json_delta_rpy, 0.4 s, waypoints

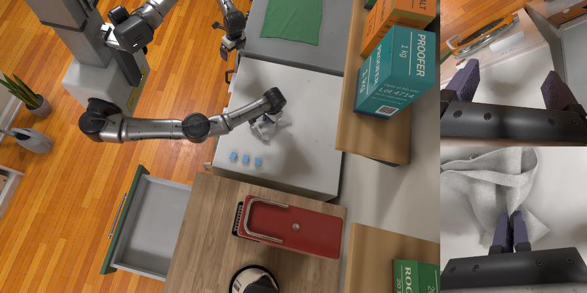R 671 42 888, 0 0 -100, -85 53 0, 6. L 445 298 972, 0 0 -100, 57 82 0, 94. Base. Camera 598 -535 2036, -8 32 -94, 97 24 0

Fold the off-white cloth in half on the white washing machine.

{"right": {"position": {"x": 3.4, "y": -2.0, "z": -11.8}, "rotation": {"roll": 0.0, "pitch": -0.1, "yaw": 0.0}, "grip": 0.07}, "left": {"position": {"x": -0.3, "y": 0.0, "z": 0.0}}, "base": {"forward": 0.1, "left": 0.1, "turn_left": 0.0}}
